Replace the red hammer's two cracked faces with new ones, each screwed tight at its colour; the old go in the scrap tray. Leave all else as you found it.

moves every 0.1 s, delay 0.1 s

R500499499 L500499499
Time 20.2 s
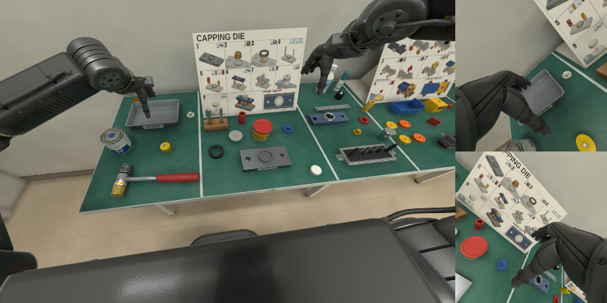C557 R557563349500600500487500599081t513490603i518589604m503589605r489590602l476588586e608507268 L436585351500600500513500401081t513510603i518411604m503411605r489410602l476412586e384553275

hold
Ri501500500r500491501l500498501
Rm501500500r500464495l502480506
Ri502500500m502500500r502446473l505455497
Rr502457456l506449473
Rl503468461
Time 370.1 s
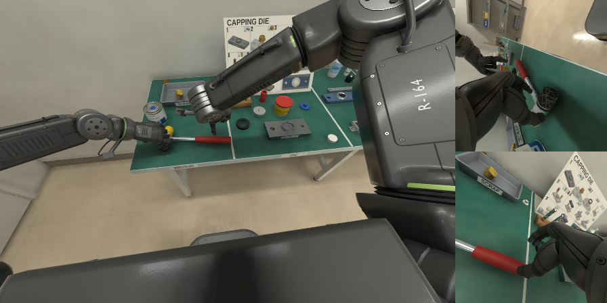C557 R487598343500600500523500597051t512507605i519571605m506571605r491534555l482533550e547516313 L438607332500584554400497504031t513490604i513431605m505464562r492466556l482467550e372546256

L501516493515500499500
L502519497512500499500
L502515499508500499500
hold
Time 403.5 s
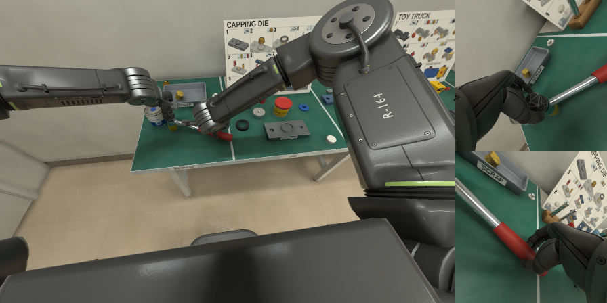C556 R492613347500600500522500597023t512521604i520557605m505557605r491536547l482535542e549527318 L448597357485599504490503401027t513488605i513434606m505463561r492466554l482466548e398528284

L500500500494537502500r500500501
L500500500493547502500
Rt505517495i499491497 L500499500492555502500
L500498501492561501500
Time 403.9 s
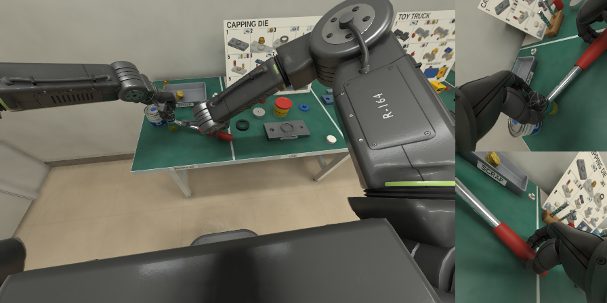C556 R492613347500600500522500597023t512521604i520557605m505557605r491536547l482535542e549527318 L448597357484599503455495411027t513488605i513434606m505464562r492466556l482467550e396529282

L501499500491564501500
L501499500490565500500e517530522
L502499499491564500500
L503499499492558500500
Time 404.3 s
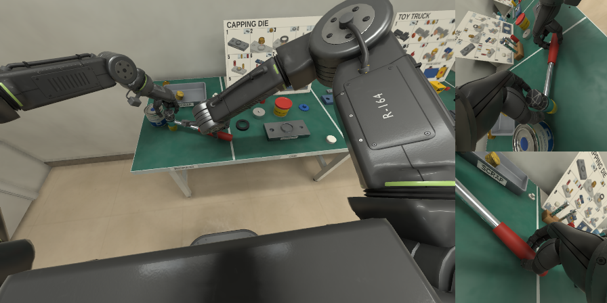C556 R492613348500600500522500597023t512521604i520556605m505556605r491536547l482535542e549527318 L447597357483598503411486458027t513488605i513434606m505463562r492466556l483467550e397537285

L503499499493548500500e533510526
L502499499495531500500
hold
hold
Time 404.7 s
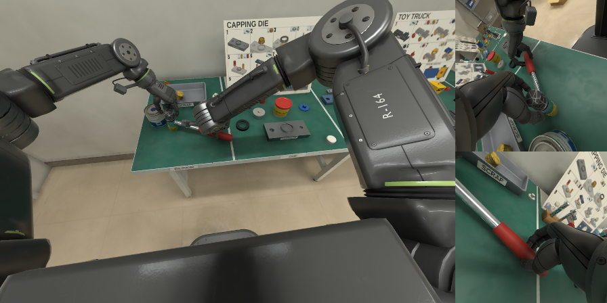C556 R492614347500600500522500598023t512521604i520556605m505556605r491536547l482535542e549527318 L447597357485599504402485512027t513488605i513434606m505463562r492466556l483467550e405542292

Lt500496500i500504500
Lt500495500i500505500
Lt500495500i500506500
Lt500495500i500503500
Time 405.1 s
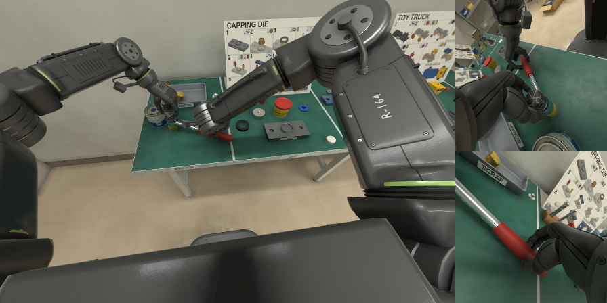C556 R492614347500600500522500598023t513521604i520556605m505556605r491536547l482535542e548527318 L448598357485599504403485517023t513486605i513436606m505463562r492466556l483467550e407542293

Lt500495500i500501500
Lt500496500
Lt500495500
Lt500497499i500506499
Lt500495498i501510498m500500498r500500498l500500498
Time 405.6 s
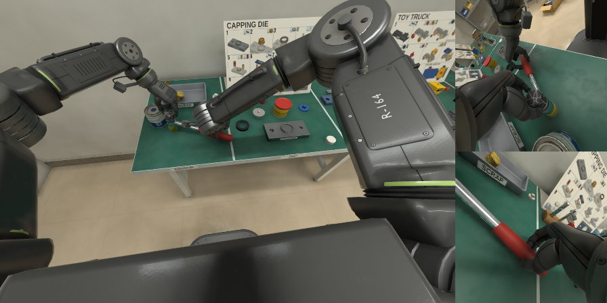C556 R492614347500600500522500598023t513521604i520556605m505556605r491536547l482535542e548527318 L448598357485599504403485517017t513480604i512438605m505463561r492466555l482467549e407542293

Lm500500497
R500502499 L500500499501497500500t500494499r500500497l500500498
L500499499502487500500t500493499m500500497l500500498
L500499499504474499500r500500498
R500501499 L500499499506461498500t501492499i501509499m500500497r500500498l500500498e475488479
L500499499508451498500t502491498i501510498r500500498
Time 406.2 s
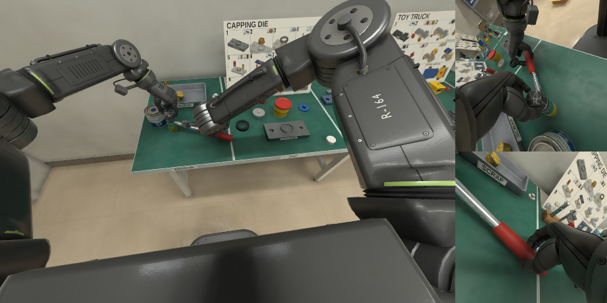C556 R492614347500600500522500598023t513521604i520556605m505556605r491536547l482535542e548527318 L447598357484599504401484501016t512480604i513439605m505463557r492466552l482467547e404542292

L500500499509446497500t503490498i501511498m500500497r500500498l501499498
R500502500t503518495m501493498 L501500499509444497500t503488497i501512497r500500498
L501500498509444496500t503486497i501512498r500500498l500499498
L502500498509444496500t502485496i501513497m500499498r500499498e498476490
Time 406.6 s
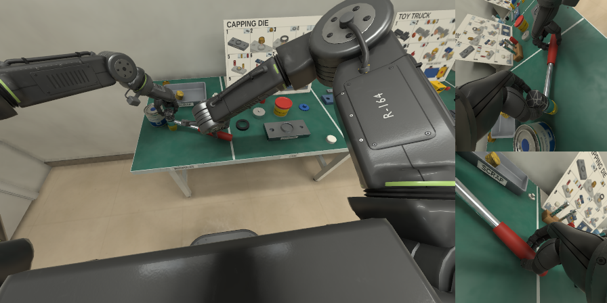C556 R492613347500600500522500597023t513521604i520556605m505556605r491536547l482535542e549527318 L447597357483599504417488445016t512481604i513441605m506463554r492466550l483466545e397534284

L502500498509443496500e500487496
R500501499 L503500499510445497500l500499499
L502499500509450497500t505485497r500499499
L502499501508459498500
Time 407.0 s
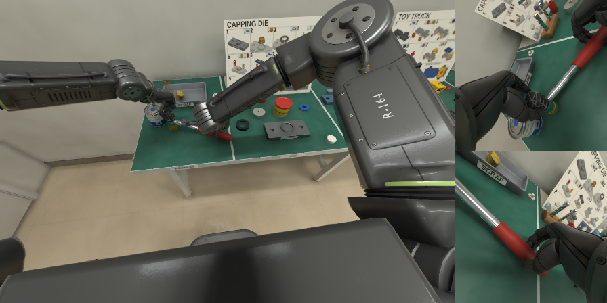C556 R492613348500600500522500597023t512521604i520556605m506557605r491536547l482535542e549527318 L447597357484599503463497407017t510481604i512441605m505462553r492465548l482465543e396528282

R500502499 L502499501506473499500
hold
hold
R500501499 L502500499500497500500
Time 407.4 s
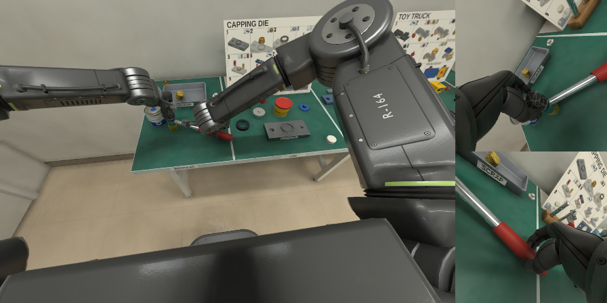C556 R492613347500600500522500597023t512521604i520557605m506557605r491536547l482535542e549527318 L447597357485599505491503400017t510481604i512441605m505462553r492465547l482465543e398529284

Lt507485497i502511498r499499499
hold
R500502499
L501499499500500500500
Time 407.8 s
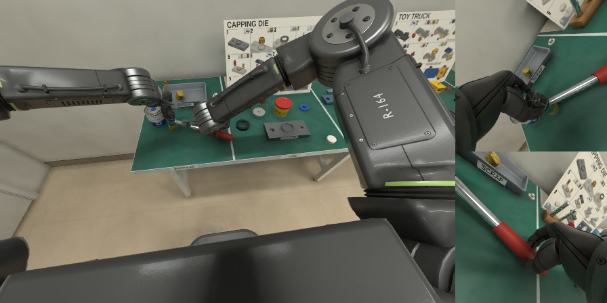C556 R492613347500600500523500597023t512521604i520557605m506557605r491536547l482535542e549527318 L447597357486599504493503400017t510480604i512440605m505462553r491464547l482465543e398529284

hold
hold
hold
L502500500t505489497i501510498
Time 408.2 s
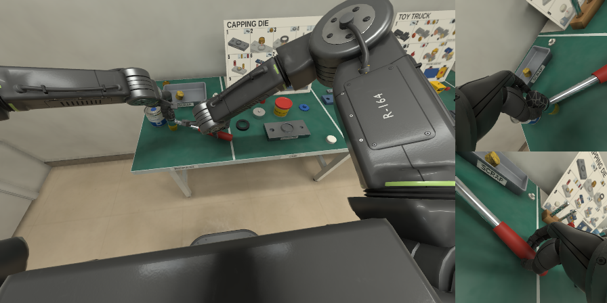C556 R492613347500600500523500597023t513521604i520557605m506557605r491536547l482535542e549527318 L447597357486599505493504400017t511480605i512440605m505462553r491464547l482465543e398529284

Lt501496499i500503499
Lt500501500i500499500
Lt500501500
Lt501501500i501498500
Lt501502500i500497500
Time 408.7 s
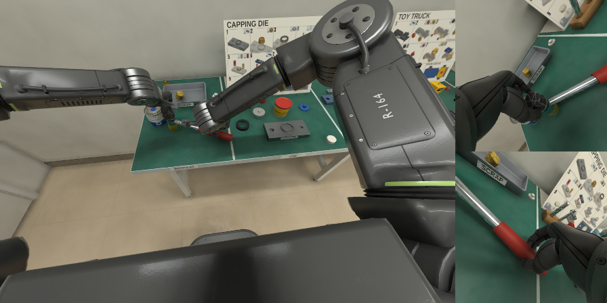C556 R492613347500600500522500597023t513521604i520557605m506557605r491536547l482535542e549527318 L448597357486599505493504400020t510483605i512438605m505462553r491464547l482465543e398529284

Lt502505500i500494500m500500501r500501501l500501501
Lt502506500i500496500m500501505l500500502
R500501500 Lt503505500m500502506r500501505l500501503
Rt504517495m499491498 Lt501502500m500501506r500501504l501502505
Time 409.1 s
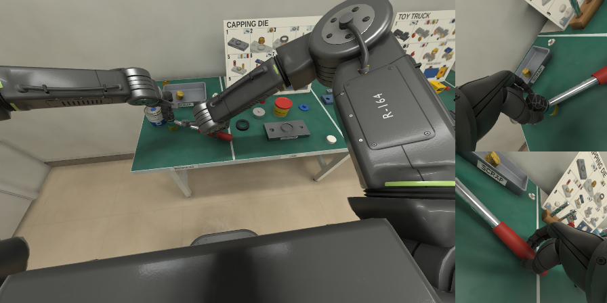C556 R492613347500600500522500597023t513521604i520557605m506557605r491536547l482535542e549527318 L448597357486599504493503400027t512488605i512433605m506463556r491465548l482465544e398529284

R500502500 L500500499500501500500t500499500m500500505
L500499499499508501500r500502503l500500502
L500499499497516501500t500499500r500501503l500500502
R500501500 L501499499496526502500r500500502
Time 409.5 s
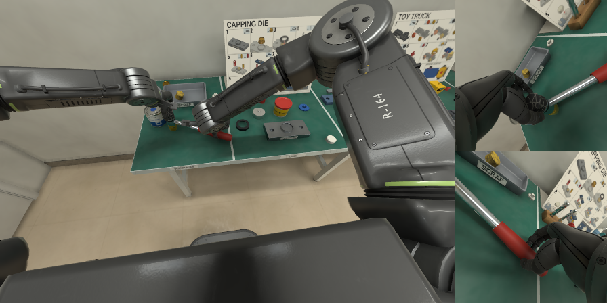C556 R492613347500600500522500597023t513521604i520556605m505557605r491536547l482535542e549527318 L447597357485599504489503401027t512488605i512433605m505464562r491467553l482467548e398529284

L501500499494535502500m500500501
L500500499493546502500r500499501
L500499500492554502500
R500502499 L500498501492560501500
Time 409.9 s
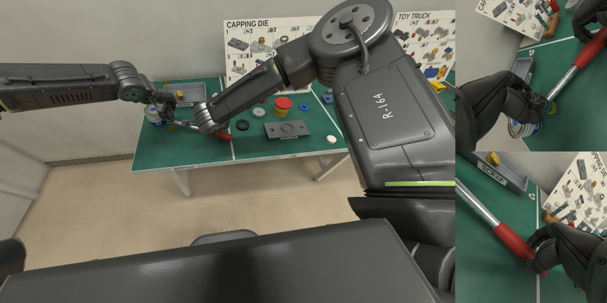C556 R492613348500600500522500597023t513521604i520556605m505556605r491536547l482535542e549527318 L447597357484599503452494413027t512488605i512433605m505464562r491466555l482467550e396529282

L500498501491563501500
L501499501491565500500e515529521
R500501500 L502499500491565500500
L503499499491560500500
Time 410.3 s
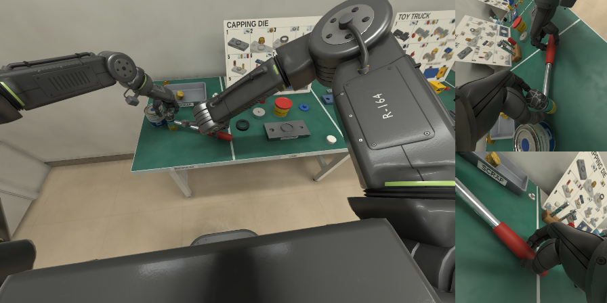C556 R492614347500600500522500597023t513521604i520556605m505557606r491536547l482535542e549527318 L447597357483599503408485462027t512488605i512433605m505464563r491466555l482467550e396537284

L503499498493551500500e534512527
R501502499 L502499498495534500500
hold
R500501499
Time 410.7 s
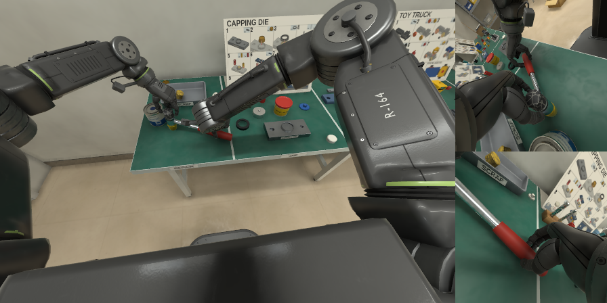C556 R492612347500600500522500597023t513521604i520556605m505556606r491536547l482535542e549526317 L447596357485599504402485514027t512488605i512433605m505464563r491466555l482467550e405541292

Lt500497500i500503500
L501499500500501500500t500495500i500505500
Lt500495500i500505500
Lt500495500i500505500
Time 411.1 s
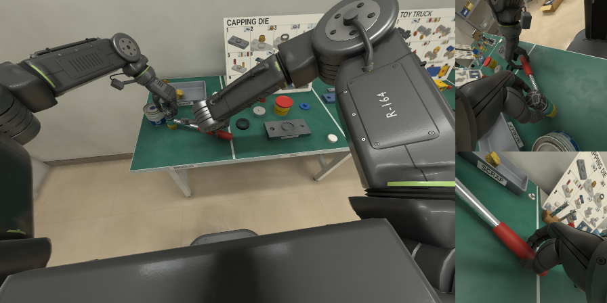C557 R487611346500600500523500597023t513521604i520556605m505556606r491536547l482535542e544525316 L442594356485599504403485518023t513485605i512436605m505464563r491466555l482467550e401539293

L500500499t500496500i501500500
Lt500496500i500499500
R500502500 Lt500495500
Lt500499500i500503500
